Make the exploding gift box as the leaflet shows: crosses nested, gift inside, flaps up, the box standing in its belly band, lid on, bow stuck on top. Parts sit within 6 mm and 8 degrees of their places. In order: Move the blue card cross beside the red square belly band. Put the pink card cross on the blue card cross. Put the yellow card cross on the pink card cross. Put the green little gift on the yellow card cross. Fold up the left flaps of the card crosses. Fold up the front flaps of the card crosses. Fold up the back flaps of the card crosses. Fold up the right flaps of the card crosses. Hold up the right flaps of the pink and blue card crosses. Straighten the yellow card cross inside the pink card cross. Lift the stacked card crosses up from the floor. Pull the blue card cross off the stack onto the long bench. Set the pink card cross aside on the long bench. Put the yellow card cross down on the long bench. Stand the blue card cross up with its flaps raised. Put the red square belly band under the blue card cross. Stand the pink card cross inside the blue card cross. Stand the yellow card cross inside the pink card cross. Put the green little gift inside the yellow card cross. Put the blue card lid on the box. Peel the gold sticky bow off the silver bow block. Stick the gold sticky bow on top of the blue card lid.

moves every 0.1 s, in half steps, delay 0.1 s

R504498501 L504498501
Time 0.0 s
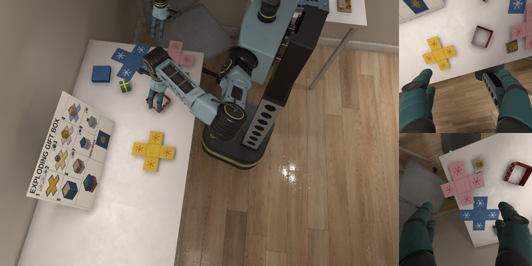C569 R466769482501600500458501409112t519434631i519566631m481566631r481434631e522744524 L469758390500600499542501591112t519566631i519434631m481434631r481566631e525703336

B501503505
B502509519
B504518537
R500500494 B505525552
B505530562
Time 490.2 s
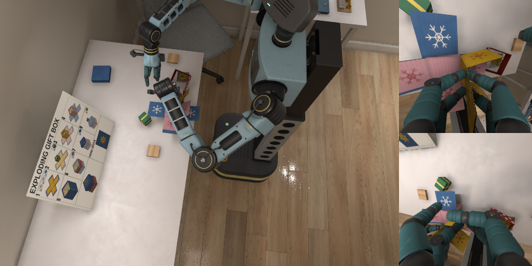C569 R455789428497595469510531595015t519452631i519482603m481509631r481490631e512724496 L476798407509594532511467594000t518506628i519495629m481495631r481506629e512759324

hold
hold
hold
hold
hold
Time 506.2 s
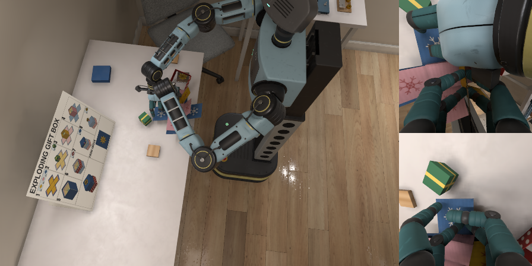C569 R459818405504597475513524596015t519451631i519482603m481507630r481490631e511741468 L476799407510594532510467594000t519505629i519494630m481497629r481507630e511759325

Rm500513502
Rm500515504r500499500
Rm500510504r500499500
Rm500504503
Rm500498502
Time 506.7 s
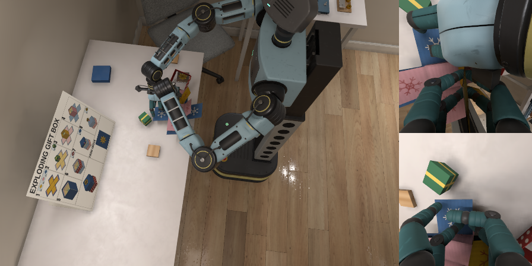C569 R459818405504597475513524596015t519451631i519482603m481513631r481490631e511741468 L476799407510594532510467594000t518505628i519494630m481497629r481507630e511759325

Rm500493501 Lt500482489i501530479m501531478r501463469
Rm500493501
hold
Rm500502501
Rm500506501
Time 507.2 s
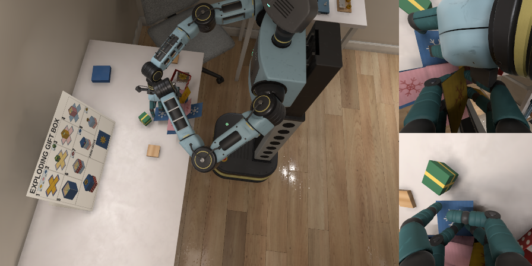C569 R459818405504597475512524596015t519451631i519482603m481504631r481490632e511741468 L476799407510594532510467594000t518504627i519493630m481497629r481507630e511759325

Rm500509501 Li501530478m501531478r501463468
Rm500509500
Rm500508501
hold
hold
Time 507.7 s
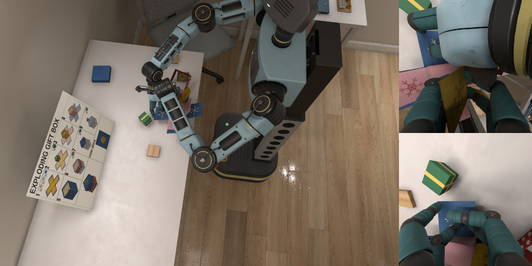C569 R459818405504597475513524596015t519451631i519482603m481511630r481490631e511741468 L476799407510594532511467594000t518504627i519494630m481497629r481507630e511759324

Rm500501502
Rm500499502
Rm500497501 Lt500485491i501530478m501531479r501463468
Rm500498500
hold
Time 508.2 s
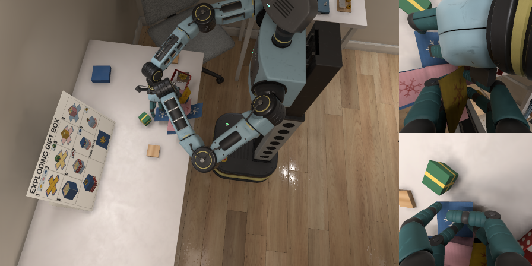C569 R459818405504597475512524596015t519451631i519482603m481509631r481490631e511741468 L476798407510594532511467594000t518503627i519494630m481497630r481507630e511759324

Rm500501500 L502502501
Rm500502500
hold
hold
hold
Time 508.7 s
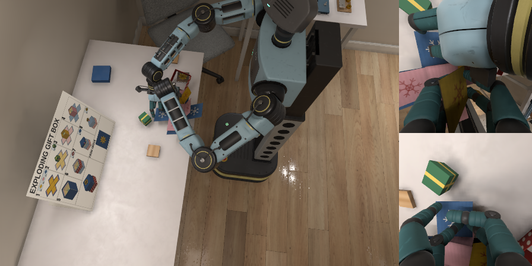C569 R459818405504597475512524596015t519451631i519482603m481509631r481490631e511741468 L476799407510594532511467594000t518503627i519494630m481497630r481507630e511759324

Li501531477m501531479r501462467
hold
hold
Rm500501501
hold
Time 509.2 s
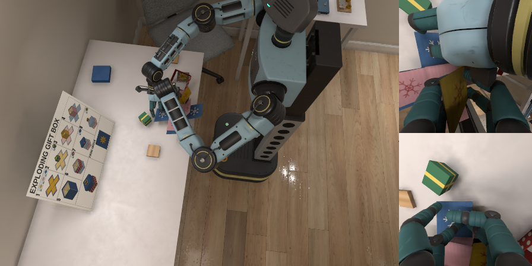C569 R459818405504597475512524596015t519451631i519482603m481509630r481490631e511741468 L476799407510594532511467594000t518503627i519494630m481497630r481507630e511759324

R503498502 L502500501502500504500
R503494502 L502502501501500506500
R502492501 L503502502502500508500
R502490501m500502501 L503502502501500510500
R502488501m500501500 L503502502502500511500
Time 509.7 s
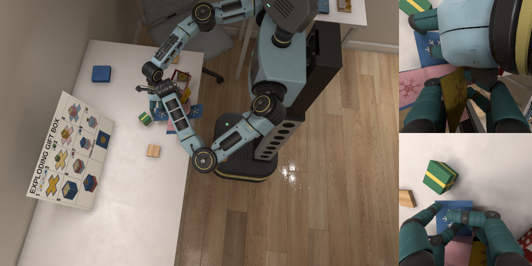C569 R459818405504597475512524596015t519451631i519482603m481509631r481490631e511741468 L476799407507594533511467594000t518503627i519494630m481497630r481507630e512759324

R503490502 L502504501502500511500
R504490501 L502504501502500511500
R507492500 L502504501501500510500t500486492i501531476m501530479r501462466
R507492500 L503506502502500511500
R507492500499500502500 L503506502502500511500
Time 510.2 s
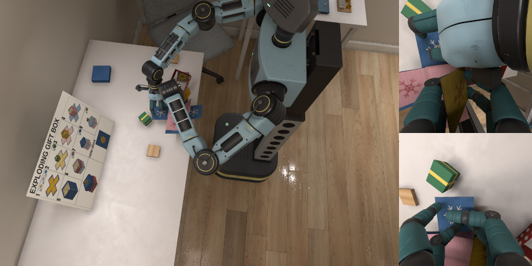C569 R460816404504597475512524596015t519451631i519482603m481510631r481490631e510740469 L476799407500594534514467593000t518504627i519494630m481497630r481507630e513759322

R506492499 L503506502502500511500
R508494498 L502506501501500510500
R508496498 L502506501501500510500
R508498498
R508500498 L503506502501500506500i501531476m501530480
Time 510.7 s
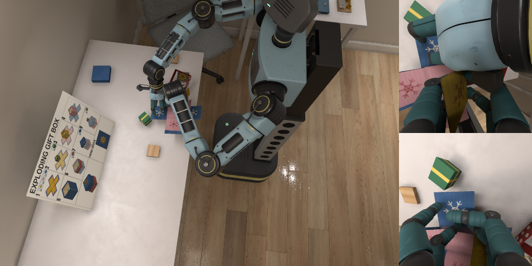C569 R461815404503597475512525596015t519451631i519482603m481510631r481490631e510739471 L477799407493594534516467593000t518504627i519494630m481497630r481507630e514759320

L502506501501500506500
hold
Rm500499500
hold
hold
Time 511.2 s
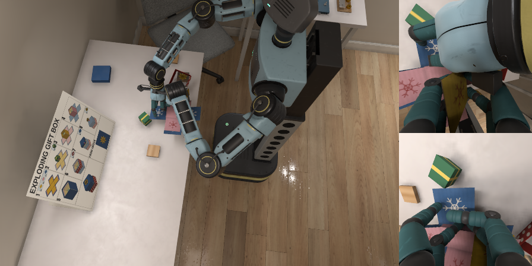C569 R461815404503597475512525596015t519451631i519482603m481510631r481490631e510739471 L477799407491593535517467593000t518504627i519494629m481496630r481507630e515759319

hold
Rm500501500
Li501531476m501530480r501462465
Rm500502501
hold
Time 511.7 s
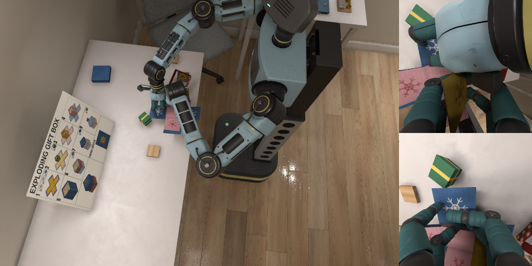C569 R461815404503597475512525596015t519451631i519482603m481509631r481490631e510739471 L476799407490593535517467593000t518504627i519495629m481496630r481507630e515759319

Rm500502501
hold
Rm500502501
Rm500502501
hold
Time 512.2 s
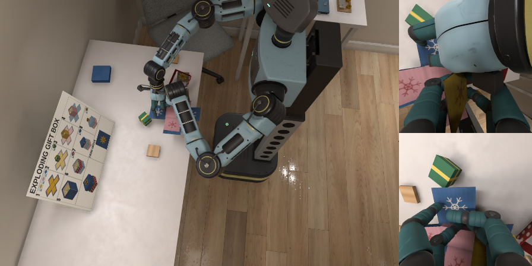C569 R461815404503597475512525596015t519451631i519482603m481510631r481490631e510738471 L476799407490593535517467593000t518504627i519495629m481496630r481507630e515760319

Lt500485493i501530477m501530480r501461464
Rm500502500
Rm500502500
Rm500501500
Rm500501500
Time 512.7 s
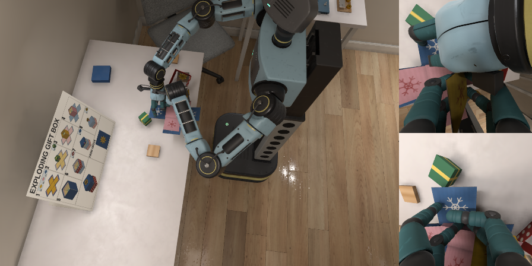C569 R461815404503597475512525596015t519451631i519482603m481510631r481490631e510738471 L476799407490593535517467593000t519505628i519495629m481496630r481507630e515759319

hold
R503502502m500500501
hold
Rm500499502r500501500
R502504501m500501502
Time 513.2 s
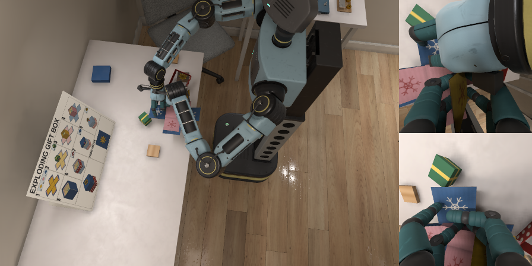C569 R462815404503597475512525596015t519451631i519482603m481508631r481490631e510738471 L476799407490593535517467593000t519505628i519495629m481496630r481507630e515759319

Rm500502502
R501506498m500504502
R503506499m500506501
Rm500509501
R502508501m500509500
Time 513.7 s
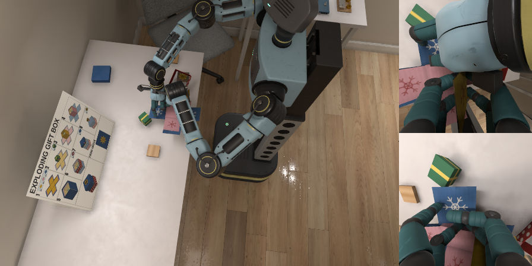C569 R462815404503597475512525596015t519451631i519482603m481507631r481491631e510739471 L477799407490593535517467593000t519505628i519495629m481496630r481507630e515759319

Rm500511501
R500510500m500510502r500499500 Lt499484491i501529478m501530480r501462464
R500510500m500507503
R500510500m500499502r500498500
R500510500m500493501
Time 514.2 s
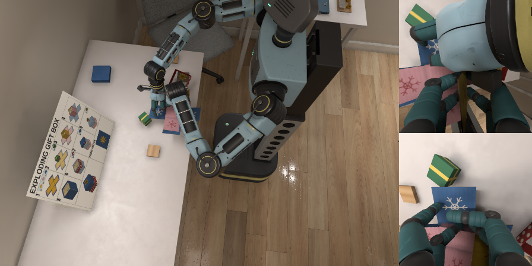C569 R461815404503597475512525596015t519451631i519482603m481513630r481491631e510739470 L476799407490593535517467593000t518506628i519495629m481496630r481507630e515760319

Rm500493501r500499500
R501510498m500493501r500500501
Rm500495501 L502502504
R503512499m500500502r500501501
Rm500506503r500501501
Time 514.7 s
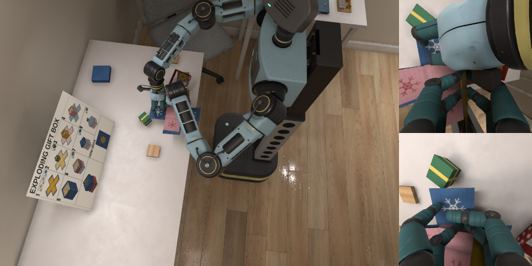C569 R461816404503597475512525596015t519451631i519482603m481503630r481490631e510740470 L477799407490593534517467593000t518506628i519495629m481496630r481507630e515759319

R502514501m500512503
R500516500m500510502r500502501
R503516499m500509501
Rm500510501r500500501
R502500501500500500500m500511501r500497501 L500500500t500483490i501528479m501530480r501462463
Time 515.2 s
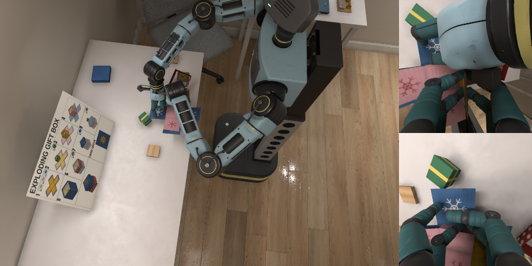C569 R461816404503597474512525596015t519451631i519482602m481509630r481493631e510740470 L477799407491593534517467593000t518506629i519495629m481496630r481507629e515760320

Rm500511502r500494501
R500498500m500506503r500493501
Rm500498502r500494501
Rm500493501r500497501
Rm500492501r500501500
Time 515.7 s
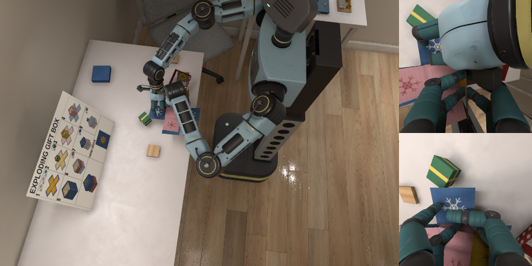C569 R461816404504597474512525596015t519451631i519482602m481515632r481488632e510740470 L476799407491593534517467593000t518506629i519496628m481496630r481507629e515759319

Rm500490499r500503499
Rm500488497r500503499
Rm500494498
Rm500501499
Rm500506500
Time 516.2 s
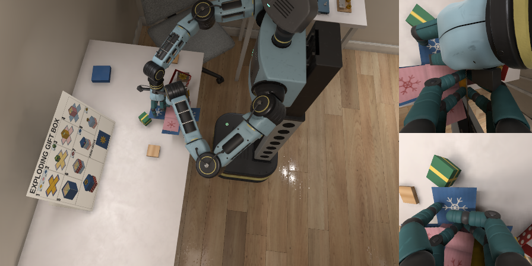C569 R461816404504597474512525596015t519451631i519482602m481503630r481489631e510740470 L476799407491593535517467593000t518506629i519496628m481496630r481507629e515759319

Rm500507501 Lt500482489i501527480m501530480
Rm500508501r500501500
hold
Rm500507502
Rm500504502
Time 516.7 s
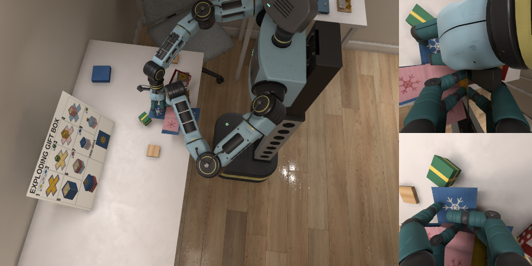C569 R461816404504597474512525596015t519451631i519482602m481511631r481490631e510740470 L476799407491593534517467593000t518506629i519496628m481496630r481507629e515759319

Rm500501502
Rm500499502
Rm500497501 Li501526481
Rm500497500
R503502499m500497499
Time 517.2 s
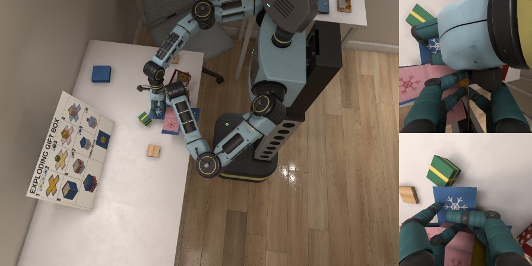C569 R461816404504597474512525596015t519451631i519482602m481509632r481491631e510740470 L476799407491593534517467593000t518506628i519496628m481495630r481506629e515759319

R503506499m500499499
R504510501m500502499
R504512501m500505500
R504514501m500509501
R502514501m500511503r500499501
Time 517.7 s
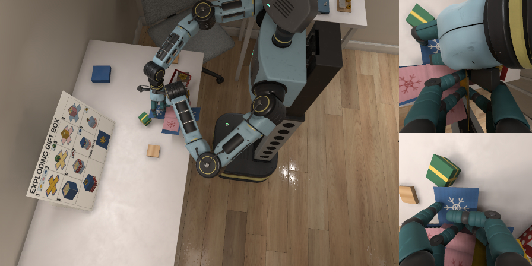C569 R461817404504597474512525596015t519451631i519482602m481507629r481491630e510740470 L476799407491593534517467593000t518506628i519496628m481495630r481506629e515759319

R502514501502500501500m500511504r500498502
R502516501m500507504r500496503
Rm500502503r500496503
R503516499m500498502r500495503 L501500503502500501500
R503518499m500496502r500494504
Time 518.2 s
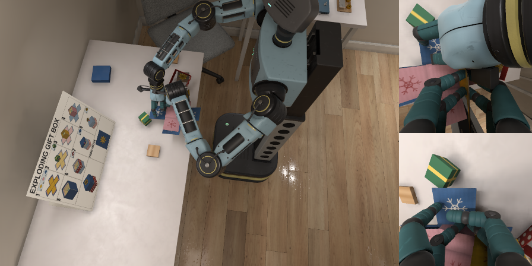C569 R461817404504597475512525596015t519451631i519482602m481509630r481491631e510740470 L477799407491593534517468593000t518506628i519495628m481495630r481506629e515759319

Rr500494503
Rm500503501r500499500
Rm500507501r500499499
R501516498m500510501r500500499
Rm500512502
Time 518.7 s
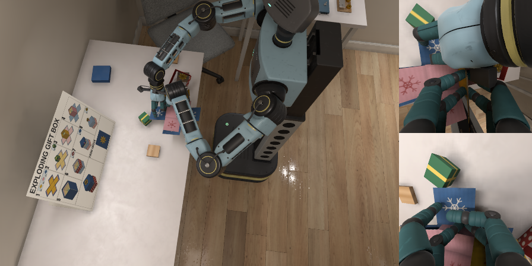C569 R461817404504597474512525596015t519451631i519482602m481506629r481491630e510741470 L477799407491593535517467593000t518506628i519495628m481495630r481506629e515759319

R502514501m500515504r500499502 L500502500
Rm500515505
R502516501
Rm500497502r500496503
R503516499m500493501r500494504
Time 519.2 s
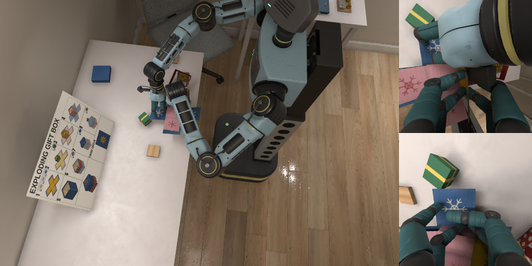C569 R461818404504597475512525596015t519451631i519482602m481512630r481493630e511741469 L477799407490593535516467593000t518506628i519495628m481495630r481506629e515759319

Rm500493501r500492504
Rm500493501r500490504
R501518498m500498502r500489504 Lt501483490i500528481m500531479r500462464
Rm500504503r500490504
R502518497m500510503
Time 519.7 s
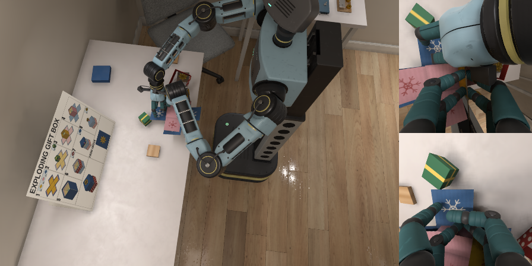C569 R461818404504597474512525596015t519451631i519482602m481503631r481490631e511741469 L477799407490593534516467593000t518505628i519494629m481495630r481506629e515759319

Rm500511502r500493503
Rm500509500r500494503
Rm500508500r500496502
Rm500510501r500497502
Rm500509502r500498502
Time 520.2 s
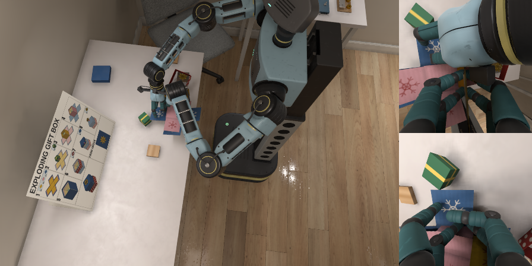C569 R461818404504596474512525596015t519451631i519482602m481510630r481489631e511741469 L477799407491593534516467593000t519505628i519494629m481495630r481506629e515759319

Rm500505502r500499502
Rm500499503
Rm500493501
Rm500493501r500496502
Rm500490499r500495502
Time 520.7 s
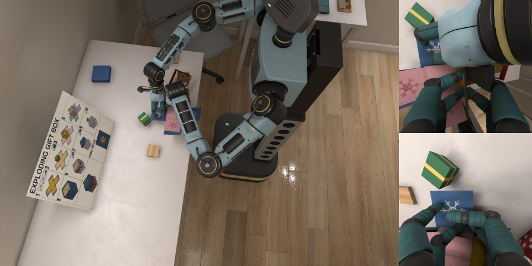C569 R461818404504597474512525596015t519451631i519482602m481512632r481492631e511741469 L477799407491593534516467593000t519505628i519494629m481495630r481507629e515759319

Rm500489498r500493502
Rm500490496r500491502
R501512498m500493496r500491503
R501514498m500501498r500490503
R501514498m500506499r500492504
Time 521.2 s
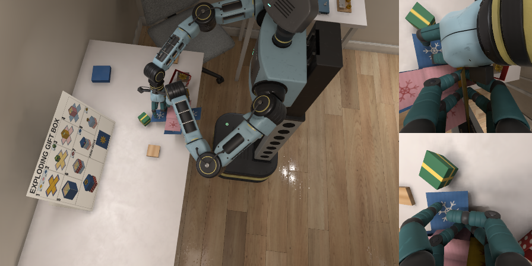C569 R461819404504597475512525596015t519451631i519482602m481506631r481490630e511742469 L476799407491593534516467593000t519504628i519494629m481495630r481507629e515759319

hold
R503516499m500503501r500500503
R503518502m500500501r500502502
R502500501500500500500r500502502 L499500502
R502494501r500497503 L500500500500500500500t499484491i501530479
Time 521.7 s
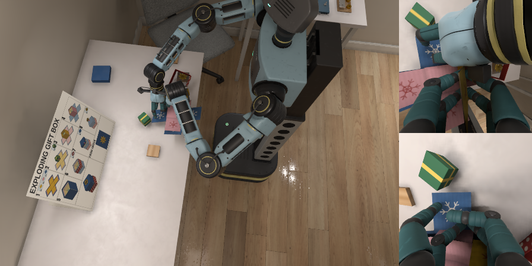C569 R461820404504597474512525596015t519451631i519482602m481510631r481496629e511742469 L476799407491593535516467593000t519504628i519494629m481495630r481507629e515759319

Rm500499500r500492504
Rr500487504
Rm500497499r500485504
Rm500497499r500487502
Rm500498499r500488501
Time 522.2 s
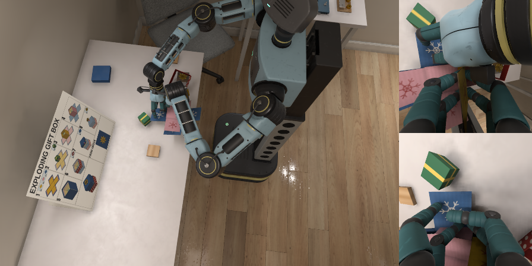C569 R461818404505596474512525596015t519451631i519482602m481509631r481488632e511742469 L476799406491594534516468593000t519505628i519494629m481495630r481506629e515759319

Rm500501500r500493500
Rm500501500r500501499
Rr500507499
Rm500501501
Rm500502501
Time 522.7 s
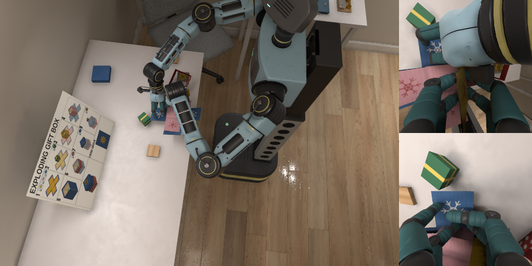C569 R461819404505596474512525596015t519451631i519482602m481509630r481486631e511742469 L476799406491594534516468593000t519505628i519494629m481495630r481506629e515759319

Rm500503502
Rr500502499
Rm500505503r500502500
Rm500506503
Rr500502500 Li501529479m501532478
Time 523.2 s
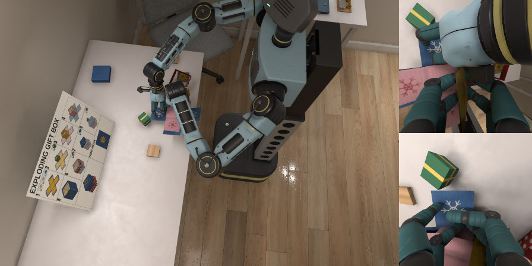C569 R461818404505597474512525596015t519451631i519482602m481508631r481491630e511742469 L476799406491594534516468593000t519505628i519494629m481495631r481506629e515759319

Rm500506502
hold
Rm500504500
hold
Rm500502500
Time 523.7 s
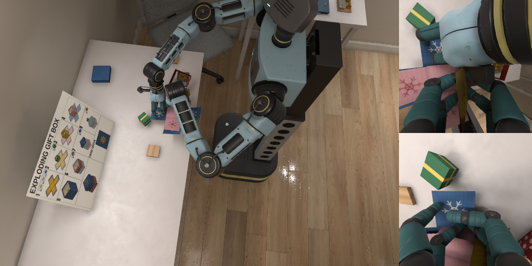C569 R461819404505597474512525596015t519451631i519482602m481511631r481492630e511742469 L476799406491594534516468593000t519505628i519494629m481495630r481506629e515759319

Rm500501500
R502506501m500498501
R502510501m500497501
R503512499m500497502
R502512497m500498502
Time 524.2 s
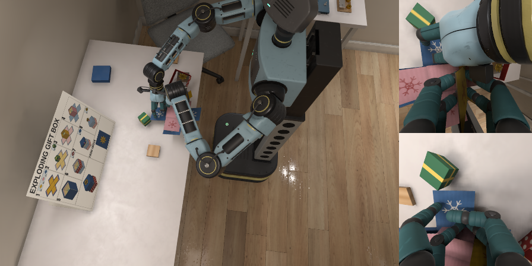C569 R461819404505597474512525596015t519451631i519482602m481508631r481492630e511742469 L476799406491594534516468593000t519505628i519494629m481495631r481506629e515759319

R502510497m500502503
R503512495m500506503
R503512495m500510503
R502510494m500512502
R503512495m500512502 Lt499485491i501530478m501532478r501462464
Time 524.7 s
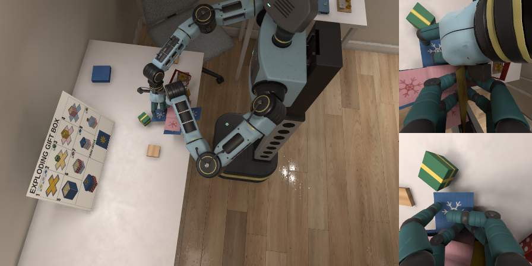C569 R461820404505596474512525596015t519451631i519482602m481506630r481492630e511743468 L476799406491594534516468593000t519504628i519494629m481495630r481506629e515759319

R503514495m500513502
R503512495m500514503r500499500
R503514495m500512504
Rm500505503
R504516493m500497502
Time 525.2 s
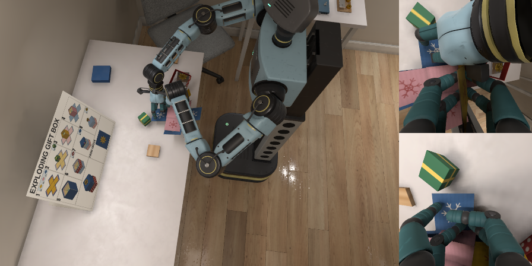C569 R461820403505597474512525596015t519451631i519482602m481514630r481494629e511743467 L476799407491594534516468593000t518505628i519494629m481495630r481506629e515759319

Rm500493501
Rm500493501
R502510494m500492500
R504512493m500492500
R504514493m500493499
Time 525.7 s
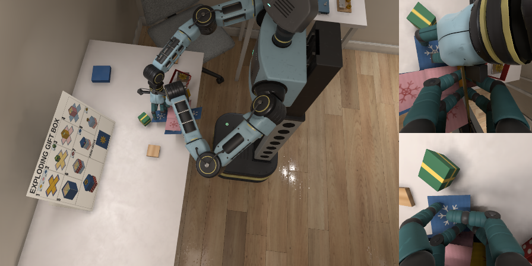C569 R461821403505596474512525596016t518450631i519482602m481508632r481494628e511744467 L476799406491594534515468593000t518504628i519493629m481496630r481507629e515759319

R504512493m500497498 Lt500486492i501532477m501531479
R503508495m500501498
R503512495m500504499
R503512495m500502498
R505508496m500501499
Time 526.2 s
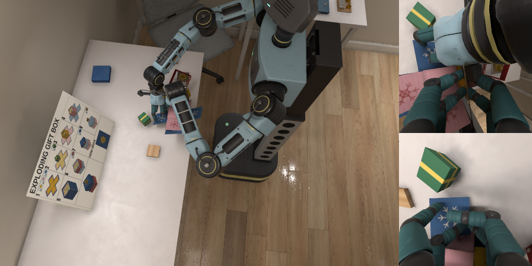C569 R461822402505596474512525596015t518451631i519482602m481510631r481496627e512745465 L476799406491594534516468593000t518504628i519493630m481496630r481507629e515759319

R507514497
R505512496m500498500
R504508498
R502510497
R505510496m500496500
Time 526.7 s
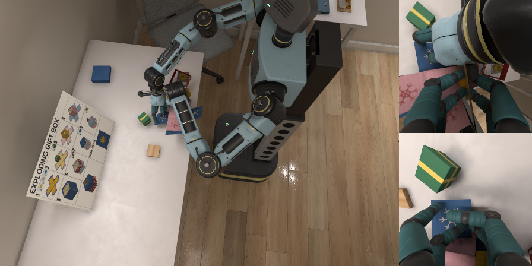C569 R461823401505596474512525596015t519451631i519482602m481511631r481497627e512745464 L476799406491594534516468593000t518505628i519494630m481496630r481507629e515759319

R503512495m500495500
Lt500485491i501532476m501530481
R504510498
Lm501529481
Rm500500499
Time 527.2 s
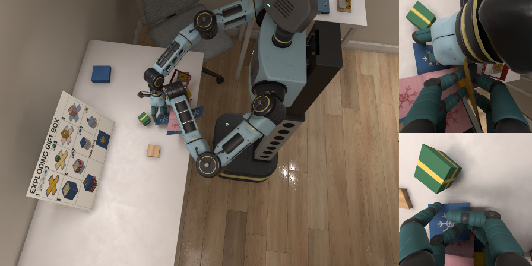C569 R461824401505596474512525596015t519451631i519482602m481508632r481496627e513746463 L477799406492594534515468593000t518505628i519493630m481497630r481508629e515759319

hold
R504506498m500501499
hold
hold
R504508501m500499500
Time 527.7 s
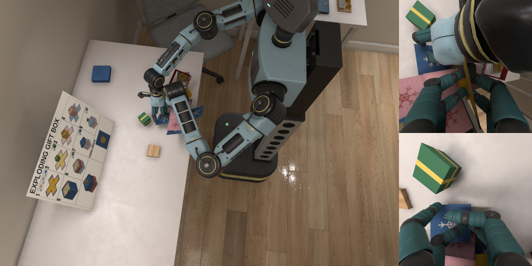C569 R461825401505596474512525596015t519451631i519482602m481511631r481497627e513746463 L477799406492594534515468593000t518505628i519493630m481497629r481508629e515759319

R506510499
R503512499
Rm500498500 Li500532475m501528482
R504512498m500497500
R504512498m500496500
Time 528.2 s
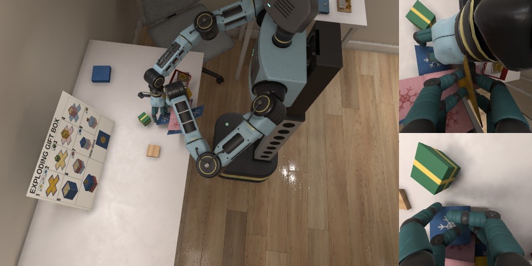C569 R461825401505596474512525596015t519451631i519482602m481510631r481497627e513747462 L477799406492594534515468593000t518505628i519493630m481497629r481508629e515759319

hold
R506512499m500497499
Rm500497498
R504512498
R504510498m500499499 Lm500527483
